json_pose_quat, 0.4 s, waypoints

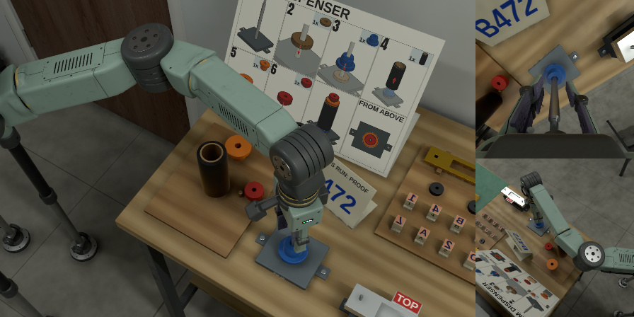R 850 -101 104, 0 0 -100, 50 -87 0, 41. Camera 871 -544 1005, -14 54 -83, 98 19 -4
{"arm": {"position": [0.850, -0.101, 0.104], "rotation": [0.001, -0.966, -0.260, -0.003], "gripper": 0.041}}

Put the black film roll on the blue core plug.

{"arm": {"position": [0.849, -0.101, 0.106], "gripper": 0.053}}
